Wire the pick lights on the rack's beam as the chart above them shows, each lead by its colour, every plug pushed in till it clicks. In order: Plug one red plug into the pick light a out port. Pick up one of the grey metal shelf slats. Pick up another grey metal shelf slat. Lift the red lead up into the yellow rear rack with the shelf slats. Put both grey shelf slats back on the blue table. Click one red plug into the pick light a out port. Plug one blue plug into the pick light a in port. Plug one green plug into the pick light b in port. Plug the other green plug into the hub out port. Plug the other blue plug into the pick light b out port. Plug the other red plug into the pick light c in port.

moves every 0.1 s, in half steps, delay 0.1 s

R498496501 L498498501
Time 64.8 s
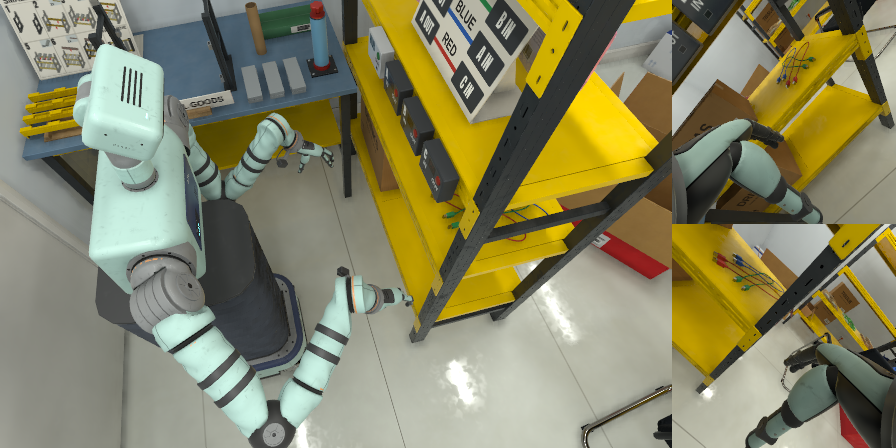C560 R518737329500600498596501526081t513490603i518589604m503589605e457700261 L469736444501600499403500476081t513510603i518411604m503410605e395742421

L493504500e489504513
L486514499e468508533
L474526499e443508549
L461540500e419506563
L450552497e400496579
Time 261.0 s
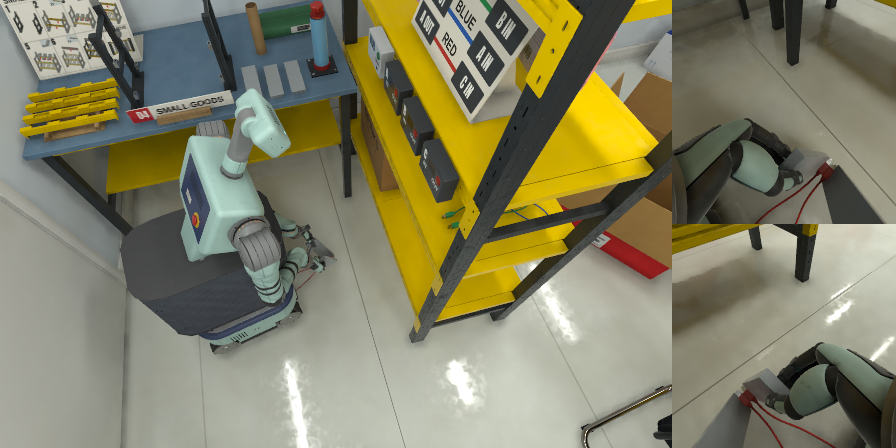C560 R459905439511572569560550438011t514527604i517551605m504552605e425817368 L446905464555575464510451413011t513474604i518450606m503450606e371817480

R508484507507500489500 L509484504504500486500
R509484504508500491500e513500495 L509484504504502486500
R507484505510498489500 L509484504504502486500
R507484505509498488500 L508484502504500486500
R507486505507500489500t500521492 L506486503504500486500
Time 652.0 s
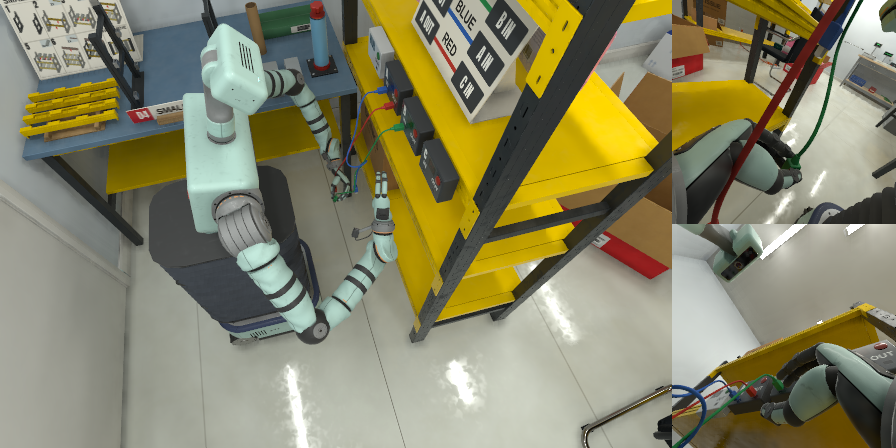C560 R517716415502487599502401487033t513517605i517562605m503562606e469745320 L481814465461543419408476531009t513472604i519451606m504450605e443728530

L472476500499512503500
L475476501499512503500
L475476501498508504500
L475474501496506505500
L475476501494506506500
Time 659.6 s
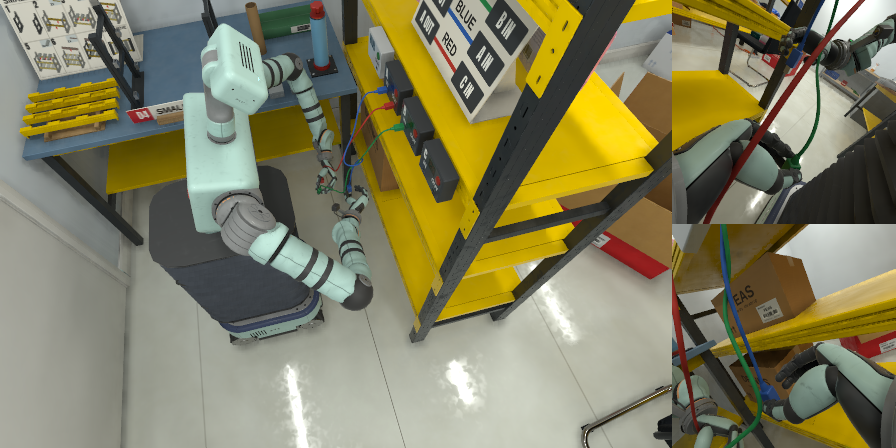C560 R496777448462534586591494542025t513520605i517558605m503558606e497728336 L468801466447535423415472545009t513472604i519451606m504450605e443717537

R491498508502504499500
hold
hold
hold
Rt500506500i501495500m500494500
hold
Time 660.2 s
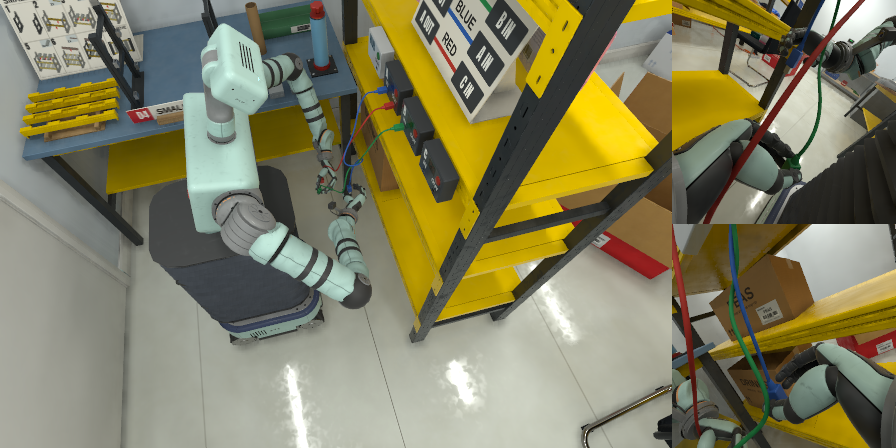C560 R495777449465533588592493539025t513521605i517558605m503558606e496730338 L468801466447535423415472545009t513472604i519451606m504450605e443717537

Rt500506500i500495500m500494500
Rt500506500i500495500m500494500
Rt500505500i500495500m500494500
Rt500501500m500498500
Rt500508497i499495498m500497498
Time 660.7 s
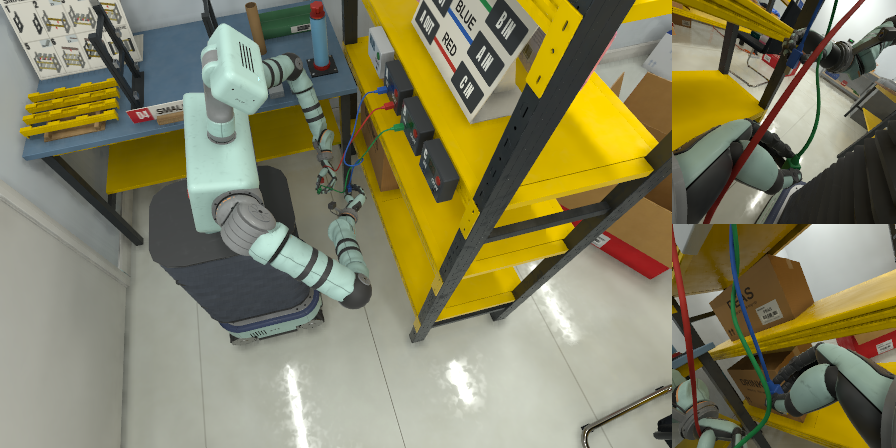C560 R495777449465533588592493539011t513527606i518551606m503550606e496730338 L468801466447535423415472545009t513472604i519451606m504450605e443717537

Rt501516494i499492497m500495497
Rt502521491i499489495m500494496
hold
Rt502519493i500487495m501493497
hold
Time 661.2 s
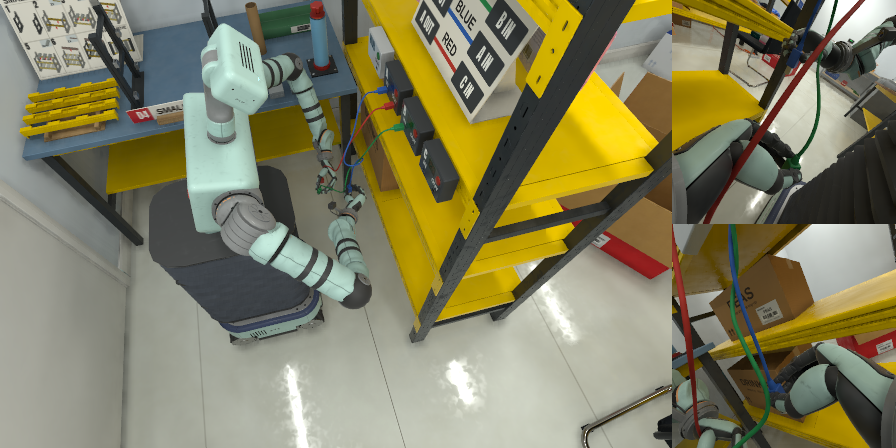C560 R495777449465533588592493539008t513529604i517551605m503550605e496730338 L468801466447535423415472545009t513472604i519451606m504450605e443717537

R501496497501502497500t501519493 L502498499
R502496492 L507498500500498500500
R505496485501502495500 L513500502502496499500
R510496481501504490500 L517504502503496498500
R512494477502504487500 L523508500503494498500
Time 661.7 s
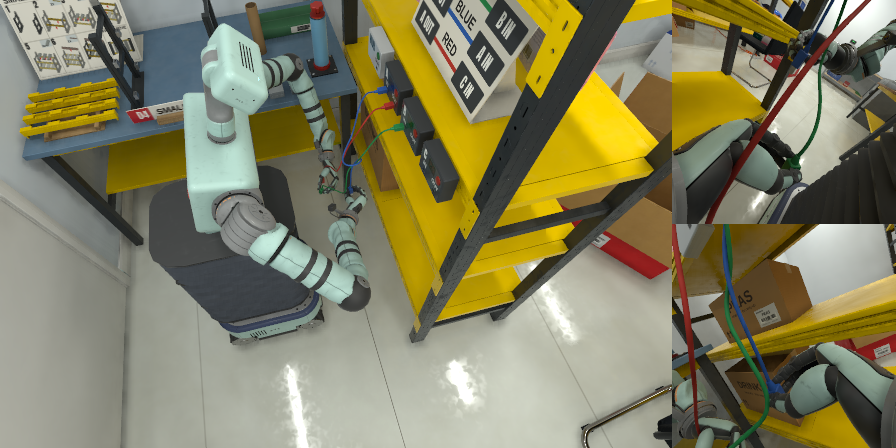C560 R496777447468534588592490538009t513529604i519550605m504550606e495730336 L470802466448536422415472544009t513472604i519451606m504450605e443717537

R514492473504504486500 L528508500503492498500
R514492473503506485500 L529508502505492497500
R515490475503506485500 L528508500505494497500
R515488478503506485500 L529508502505494497500
R515486478503504485500t503519493i498489496m500492497 L529508502503492498500
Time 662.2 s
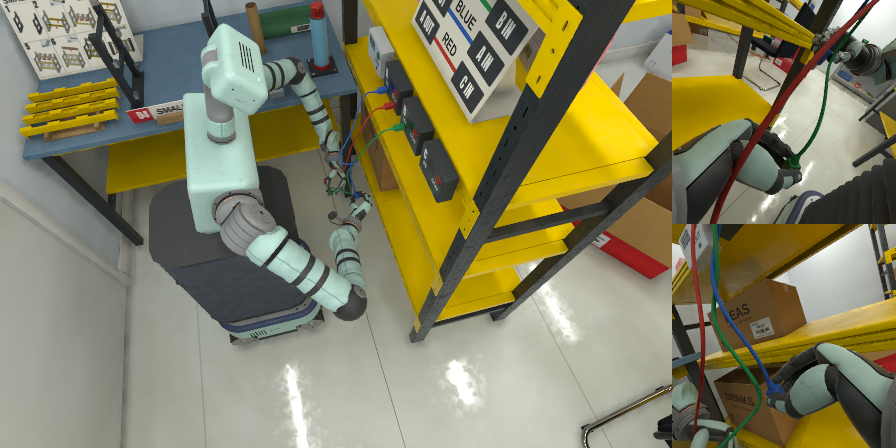C560 R501775440477536590591476533009t512529604i519550605m504550606e493729330 L478805467454540421412472538009t513472604i519451606m504450605e445719534

R516486479502504480500 L529506502503492498500
R516484479502502476500 L529504502505492497500
R515482478504500475500 L531502501505492497500
R516480479504502475500 L532502500503492498500
R516478479503502473500 L531504501502492496500
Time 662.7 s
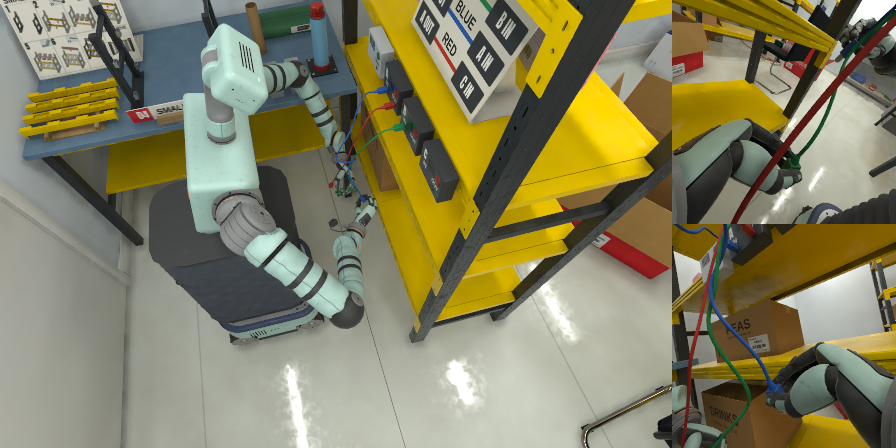C560 R507772434487538592585457530009t513529604i518550605m504550606e491728325 L487808467461543419409473530009t513472604i519451606m504450605e447721532

R517476481503500473500 L529504502502492496500
R514476485504500475500 L530504499503492498500
R512476488504502475500 L532504500503492498500
R511476491503502473500 L531502501502492496500
R509476492503500473500 L529502497502492496500
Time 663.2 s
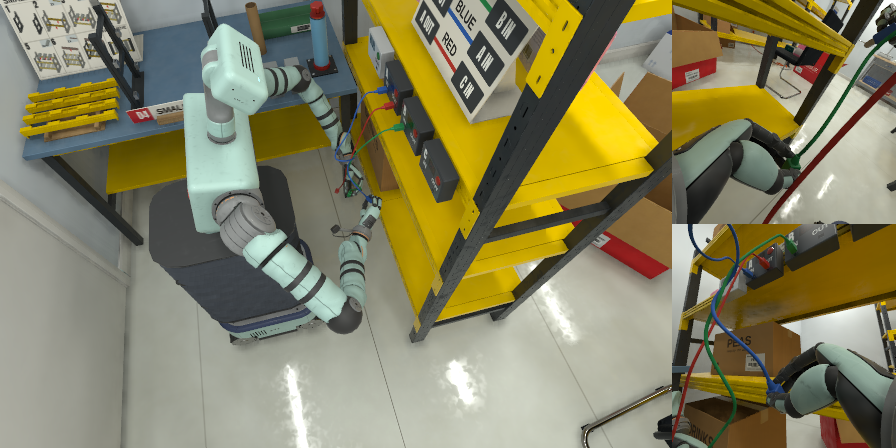C560 R512765430498538593571436528009t513529604i518550605m504550606e490726321 L496810468467546417406474523009t513472604i519451606m504450605e450723529

R508476493504498475500 L530500499503490498500
R507474496504498475500e508488502 L530498499503490498500
R507474496503498473500 L530496499501492497500
R504476495503498473500 L530494499501492497500
R502476496503498477500 L528492500501492497500
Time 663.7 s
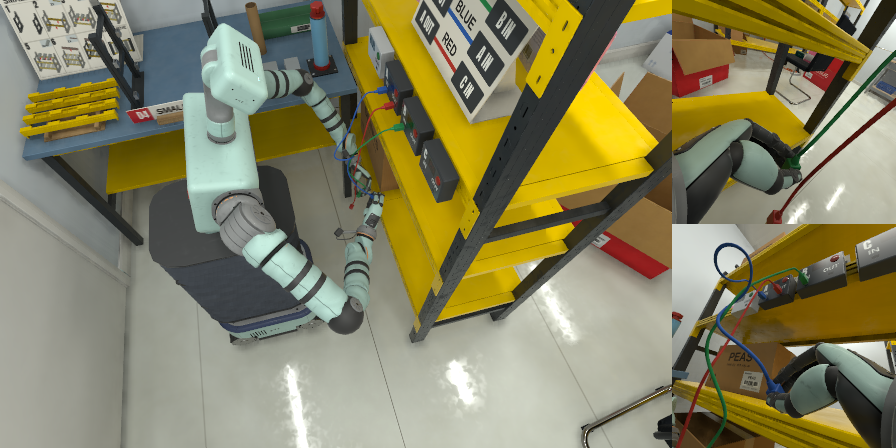C560 R515759428506535593552419527009t513529604i518550605m504550606e490724321 L505810468475548416404476515009t513472604i519451606m504450605e452725526

R503476498502498480500 L525492499501492497500
R502482499502500483500 L521494500501494497500
R500486500502500487500 L513494499
R498490501502498492500 L506494499500498500500
L502496499
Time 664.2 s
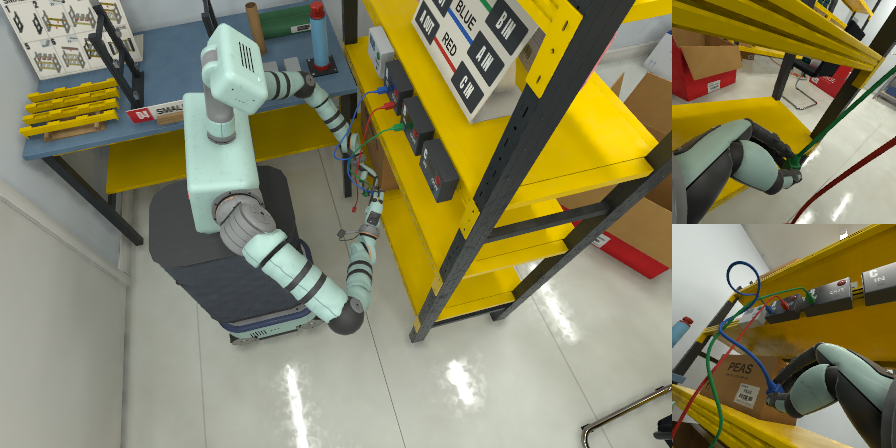C560 R516754428510532594538411526009t513529604i518550605m504550606e490723320 L512809468480549415403477510009t513472604i519451606m504450605e453725524

R498496501500500500500
hold
hold
R499498498
hold
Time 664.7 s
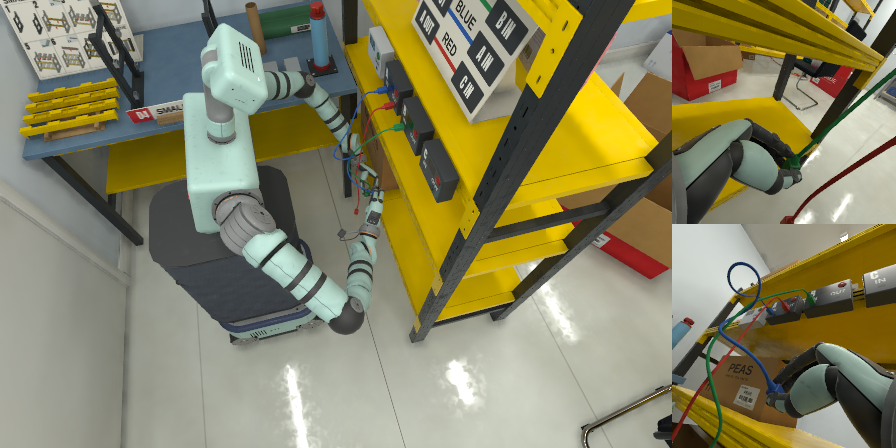C560 R516754428510532594537411526009t513529604i518550605m504550606e491723320 L512809467480549415403477509009t513472604i519451606m504450605e453725524

hold
hold
hold
hold
hold
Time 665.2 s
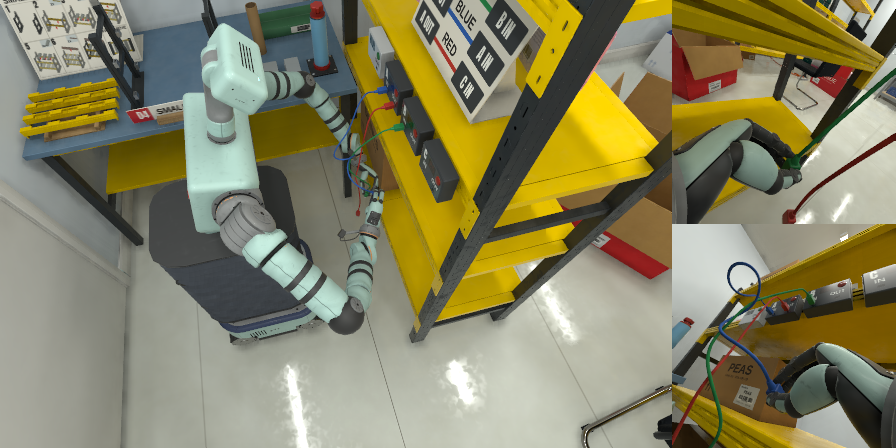C560 R516754428510532594537411526009t513529604i518550605m504550606e491723320 L512809467480549415403477509009t513472604i519451606m504450605e453725524

hold
hold
hold
hold
hold
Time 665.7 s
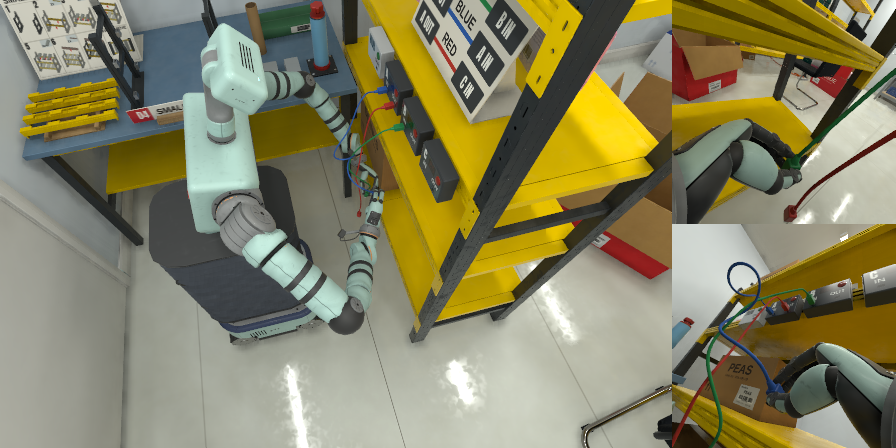C560 R516754428510532594537411526009t513529604i518550605m504550606e491723320 L512809467480549415403477509009t513472604i519451606m504450605e453725524

hold
hold
hold
hold
hold
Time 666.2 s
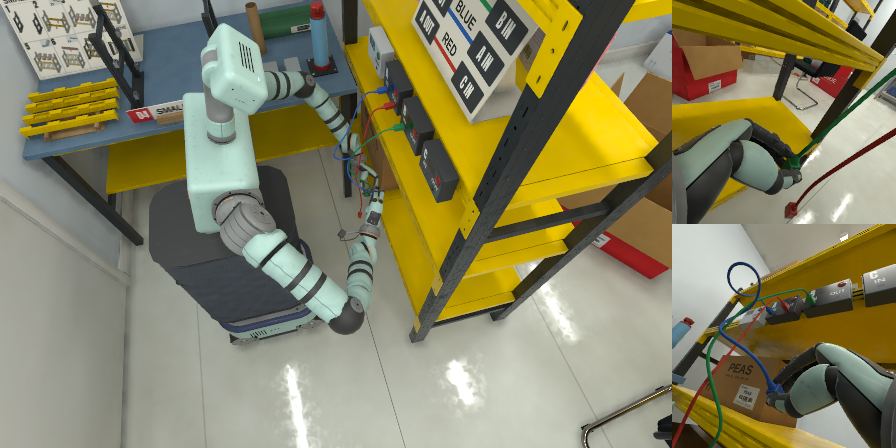C560 R516754428510532594537411526009t513529604i518550605m504550606e491723320 L512809467480549415403477509009t513472604i519451606m504450605e453725524

hold
hold
hold
hold
hold
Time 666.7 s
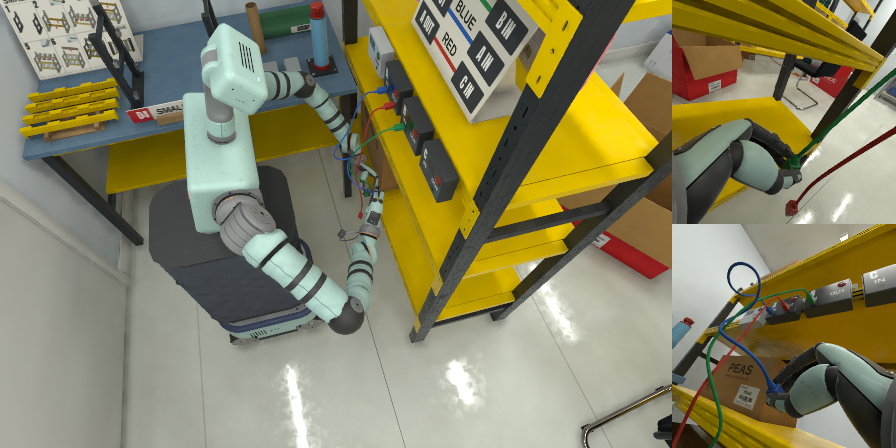C560 R516754428510532594537411526009t513529604i518550605m504550606e491723320 L512809467480549415403477509009t513472604i519451606m504450605e453725524

hold
Rt501519493i499487495
hold
hold
hold
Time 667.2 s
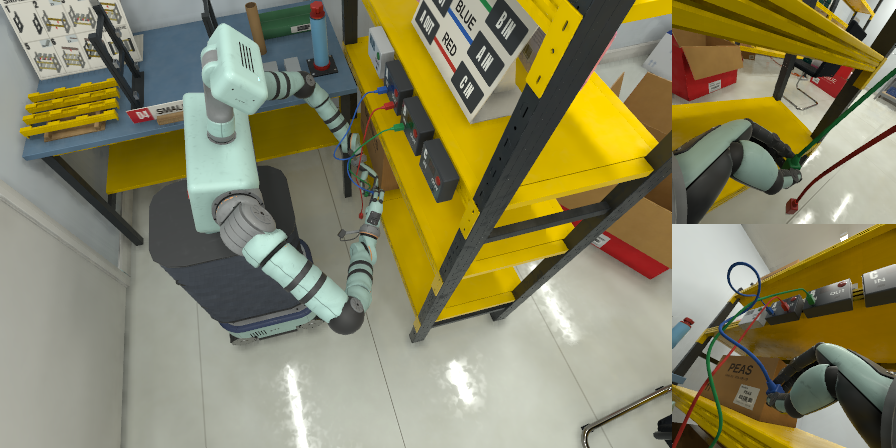C560 R516754428510532594537411526009t513529604i517550605m504550606e491723320 L512809467480549415403477509009t513472604i519451606m504450605e453725524

hold
hold
R497496499
R497484499e486502496 L500486500e500490493
R497468499501500497500e468498493 L500466500501500497500e499474487
R496454498e462488494 L500450500e496458481
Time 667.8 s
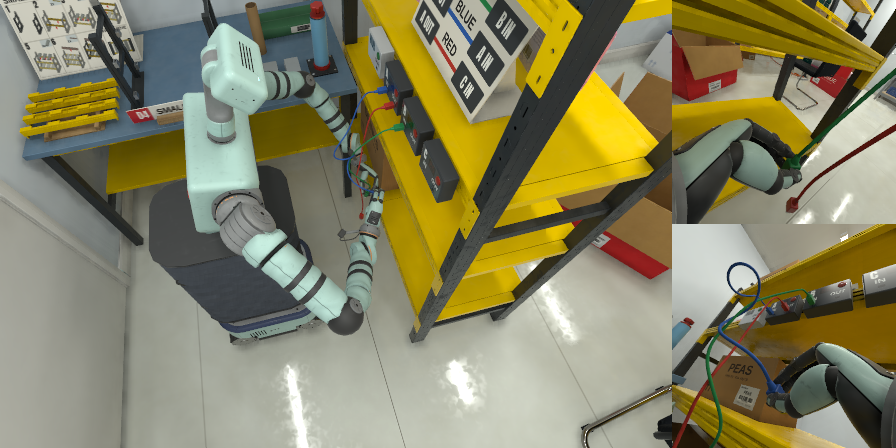C560 R516753428510532594537411526009t513529604i517550605m504549606e489723320 L512808468480548415403477509009t513472604i519451606m504450605e453725524

R495444499e463480496 L497444499e494454482
R497448499e469478499 L497448499e494456482
R500458500e475476505 L499458498e494464478
R500462500e478476506 L499462498e493468476
R498462501e476476507 L497462499e493468476
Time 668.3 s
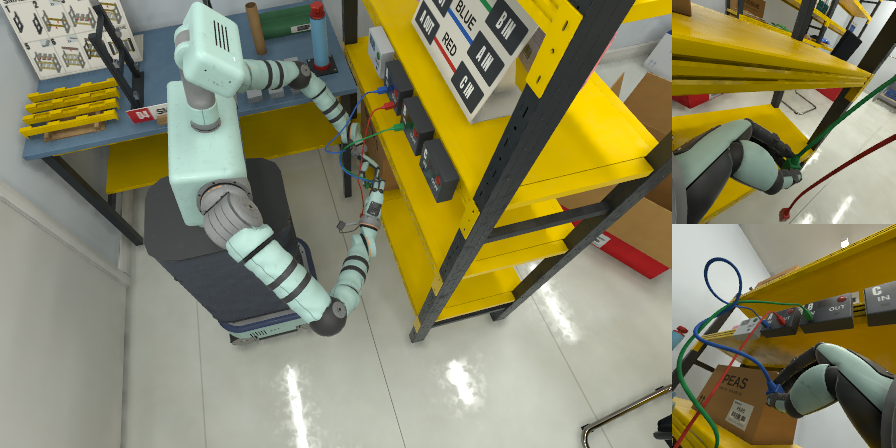C560 R516740428511531594536410526009t513528605i517550605m504549606e480717318 L512795467481549415403478510009t513472604i519451606m504450605e451712520

R497464499e476476507 L496466500e494470474
R497474499499502503500e477480511 L496474500e493480467
R497490499e480496509 L495490499501498502500
hold
hold
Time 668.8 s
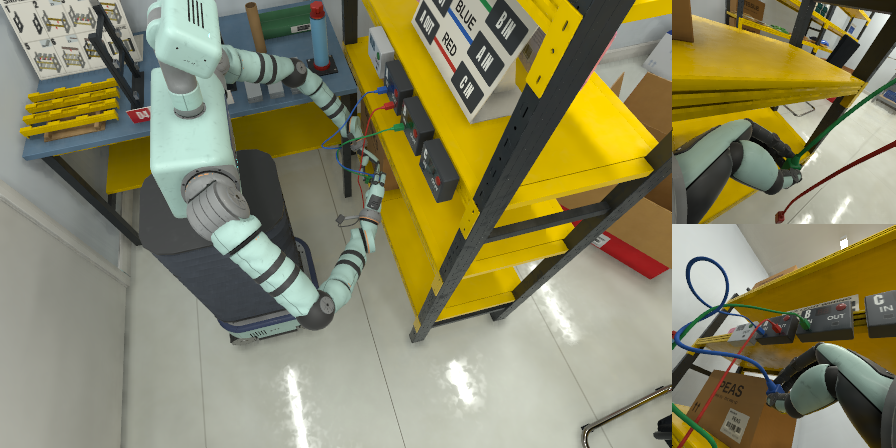C560 R515733428511532594538411526009t513528605i517550605m504549606e473712320 L512787467481549415403478509009t513472604i519451606m504450605e449705514

R501496502
hold
hold
hold
hold
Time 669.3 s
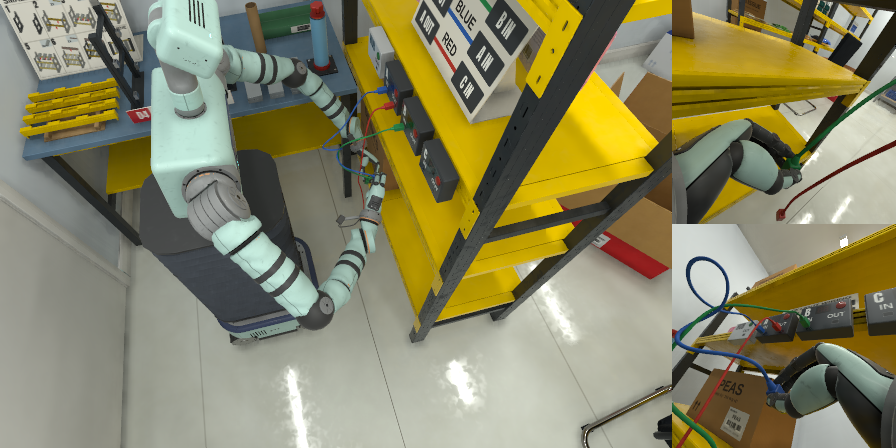C560 R516733428511532594538411526009t513528605i517550605m504550606e473713320 L512788467481549415403477509009t513472604i519451606m504450605e449706514

R499496498
hold
R498496501 L498490501498502497500
R497496502501498497500 L496482505496502493500
R497496502 L492474509494500490500
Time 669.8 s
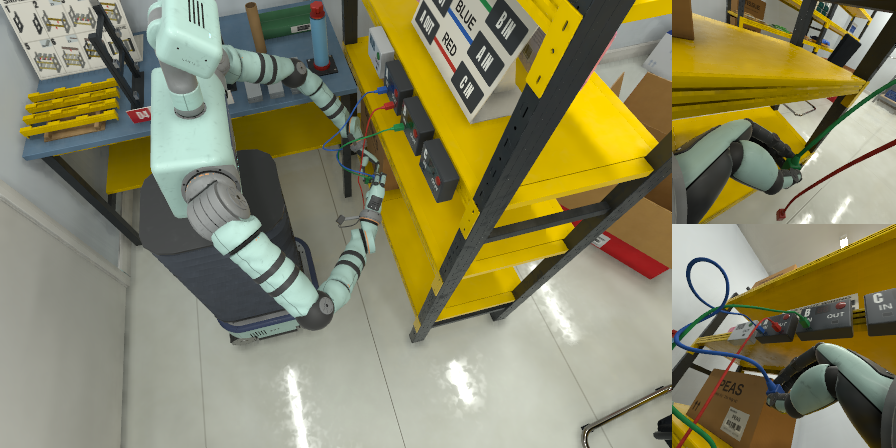C560 R516733428511532594538411526009t513528605i517550605m504550606e473713320 L512787467481549415403478509009t513472604i519451606m504450605e449706514

R497496502503500498500 L491466512492500486500
R497496502502500496500 L490458515491502484500
R498496504502500496500 L489452518489502481500
R498496504502500496500 L492450518488502479500
R497496502502500496500 L492448518488502479500
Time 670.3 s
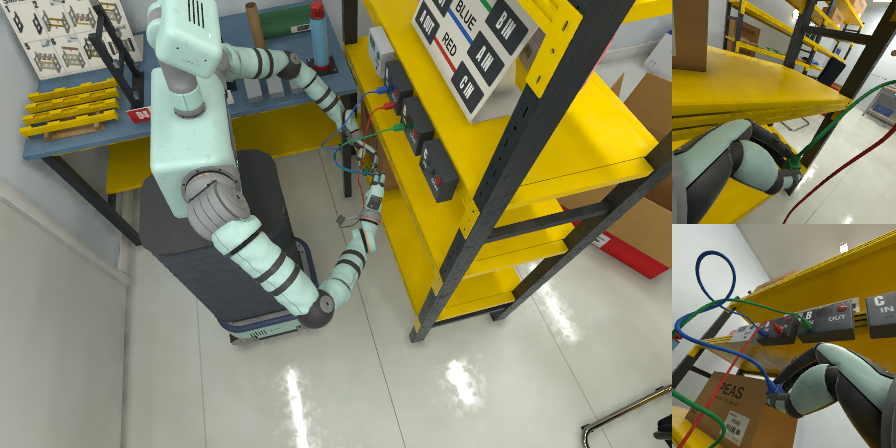C560 R516733429511530595535409524009t513528605i517550605m504550606e473714321 L510778471487545411401493511009t513472604i519451606m504450605e443703522

R497494502504498495500 L489448518488502479500
R497494502504498495500 L489448518490502478500
R498496504502500496500 L489448518490502478500
R498496504503500498500 L489448518490502478500
R497496502502500496500 L488450519493502476500
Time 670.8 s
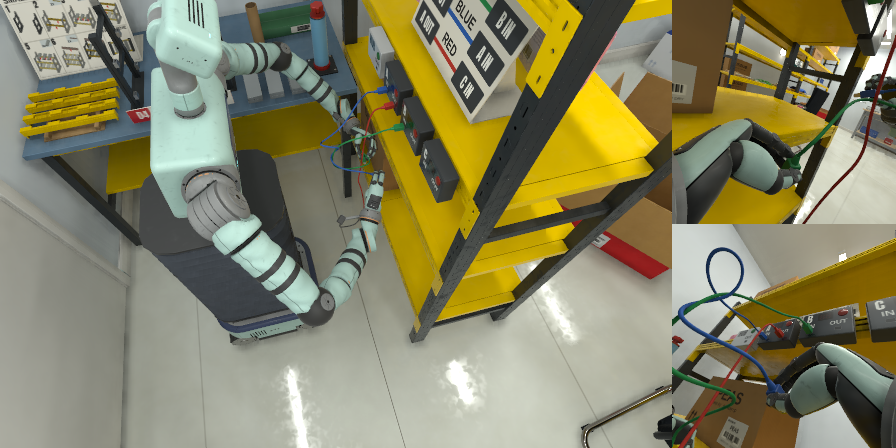C560 R515733430511526596531408522009t513528605i517550605m504550606e474715323 L509764476494538408402514512009t513472604i519451606m504450605e436701530

R498498501502500496500 L488448519495500475500
R499498503504498495500 L489448520497498474500
R498496504504498495500 L490450522498498473500
R497496502502500496500 L490452522497500474500
R496496500502500496500 L490452519497500474500
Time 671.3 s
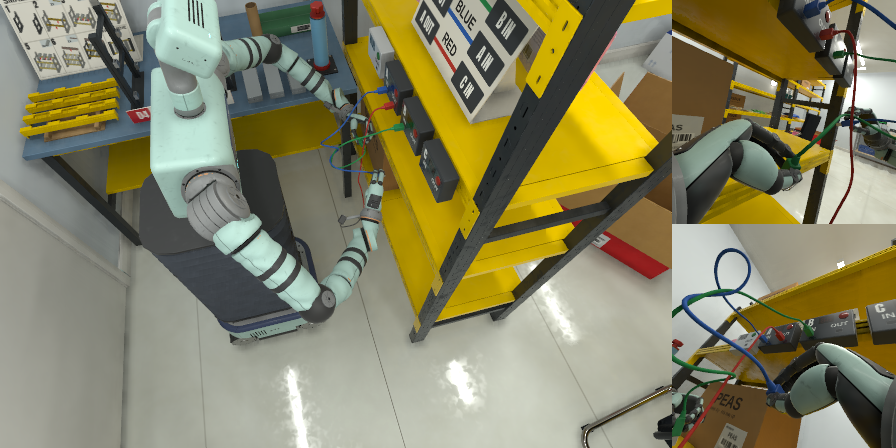C560 R515732431511523597528406519009t513528605i517550605m504550606e474716325 L507750482503535406408537511009t513472604i519451606m504450605e428698536

R497496502502500496500 L491452517498498473500
R498496504503500498500 L491452517498498473500
R497496502505498497500 L490452515497498474500
R497498502504498495500 L493452516497498474500
R498496504502500496500 L492452514498498473500
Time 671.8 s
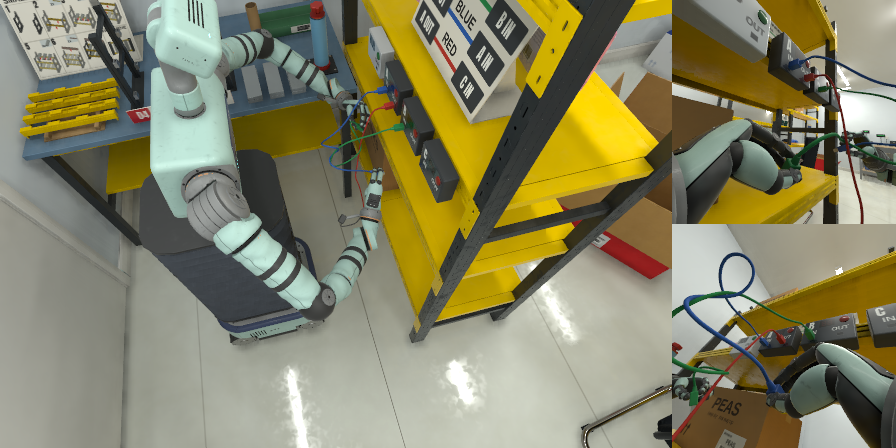C560 R515732432511519597524404516009t513528605i517550605m504550606e474717327 L506737487513532406420559509009t513472604i519451606m504450605e421696540

R498496501502500496500 L491452512501496474500
R498496501504500495500 L490450511501496474500
R497498502504500495500 L490450511501496474500
R495498503502500496500 L492452509501496474500
R497498502502498496500 L491452508501496474500
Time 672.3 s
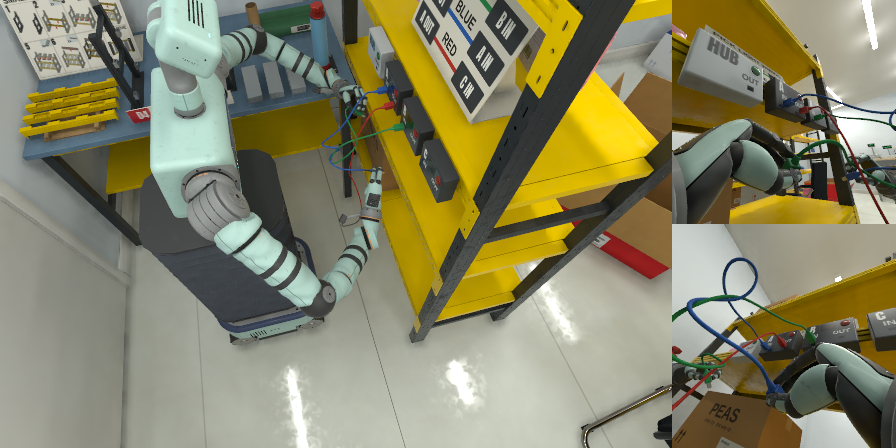C560 R515732433512516598520403513009t513528605i517550605m504550606e474718329 L504723491524528407437578507009t513472604i519451606m504450605e416694542

R498496501502498496500 L491452508502494476500
R498496501502500496500 L492452507502494476500
R497496502504500495500 L495452507501496474500
Rt500519493i501488495m500493497 L494454506501496474500
R498496501503500498500 L496458505501494474500
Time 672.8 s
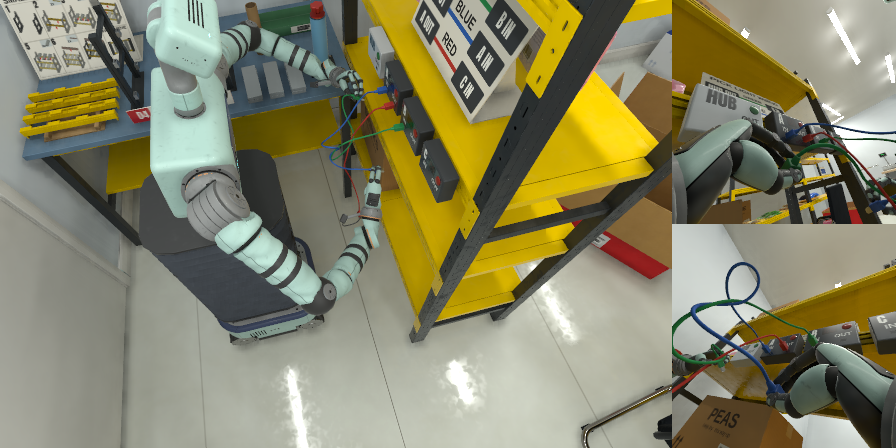C560 R514732434512513599516402511009t513528605i517550605m504550606e474719331 L503710494535523409458590506009t513472604i519451606m504450605e412692544

R498496504504500495500 L498458504501492474500
R498496504504498495500t502519493i499490496 L499460503499490475500
R498494501502498496500 L499464503496488477500
R497496502502500496500 L503464501496488477500
R497496502502500496500 L504464500499488478500
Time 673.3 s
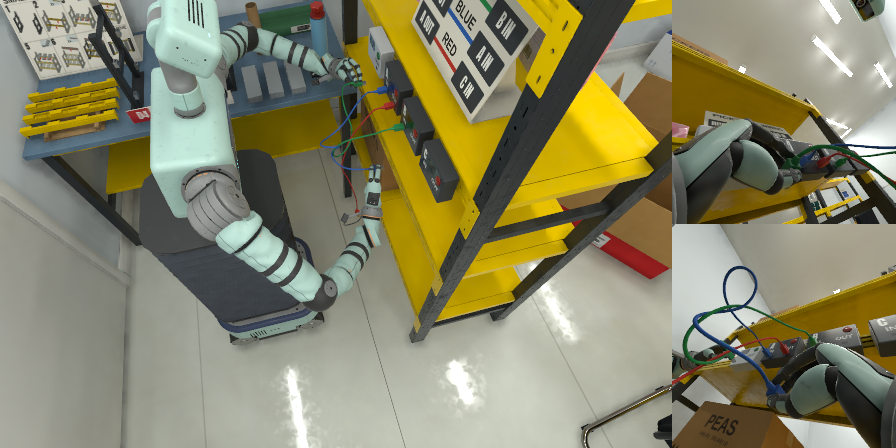C560 R514731435511509599513401508009t512528605i519549605m503550606e475719333 L503698496547513413480598503009t513472604i519451606m504450605e409693544

R498496501502500496500 L505468501498488480500
R498496501503500498500 L505474501496490481500
R498496501503500498500 L504480500498492485500
L502484499499494491500
L499490498499496494500
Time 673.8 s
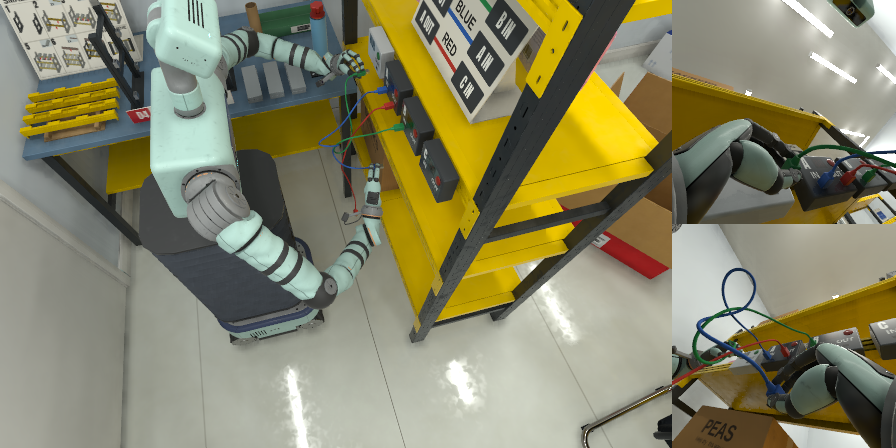C560 R514731436511506599510401505009t512528605i519549605m503550606e475720335 L504690497557502418498600500009t513472604i519451606m504450605e410696542

Rt504519493 L499494498
hold
hold
hold
hold
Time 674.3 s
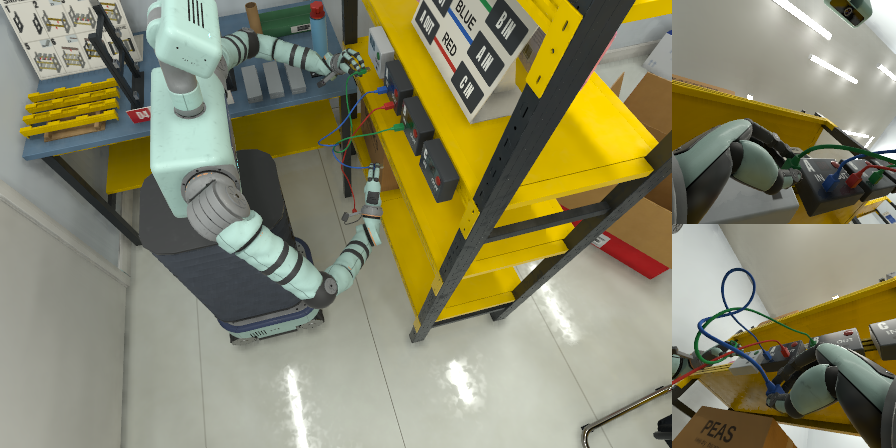C560 R514731436511506599510401505009t513528605i519549605m503550606e475720335 L505689497559499419501600500009t513472604i519451606m504450605e410697542

hold
hold
hold
hold
Lt503480493m500507497
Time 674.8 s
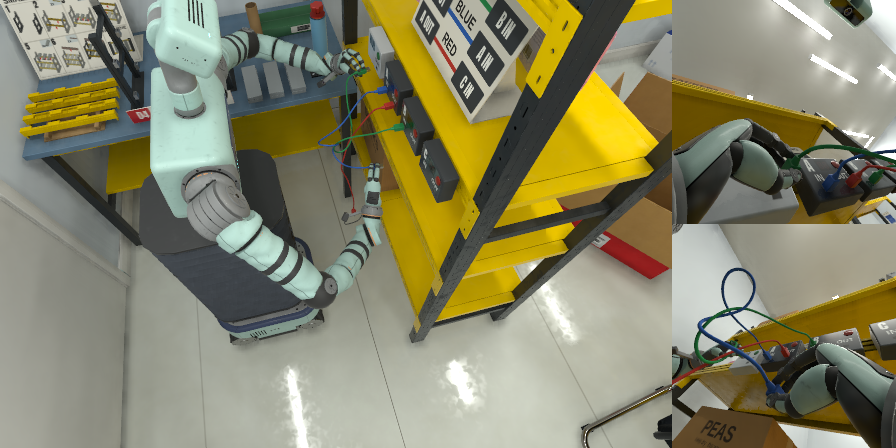C560 R514731436511506599510401505009t513528605i519549605m503550606e475720335 L505689497559499419501600500009t513472604i519451606m504450605e410697542

hold
hold
hold
hold
hold
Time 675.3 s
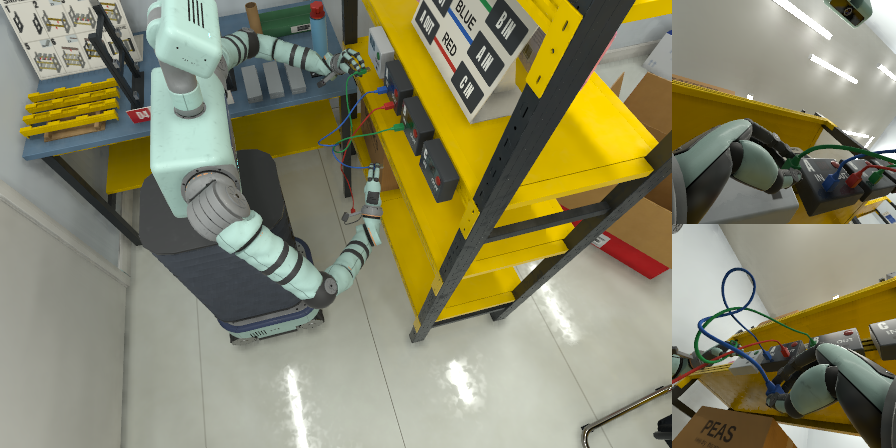C560 R514731436511506599510401505009t513528605i519549605m503550606e475720335 L505689497559499419501600500009t513472605i519451606m504450605e410697542

hold
hold
hold
hold
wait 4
Rt504520492
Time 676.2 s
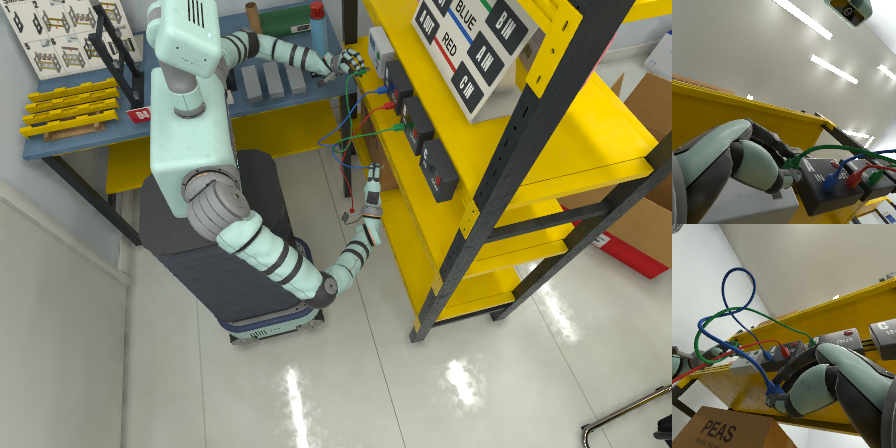C560 R514731436511506599510401505009t513528605i519549605m503550606e475720335 L505689497559499419501600500009t513472605i519451606m504450605e410697542

hold
hold
hold
hold
hold
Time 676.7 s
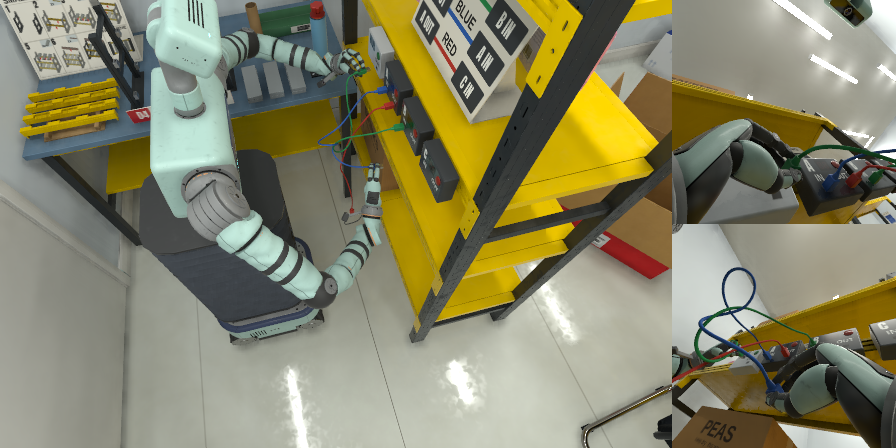C560 R514731436511506599510401505009t514529604i519550605m503550606e475720335 L505689497559499419501600500009t513472605i519451606m504450605e410697542

hold
Rt502519493m500492496
hold
hold
hold
Rm501494497
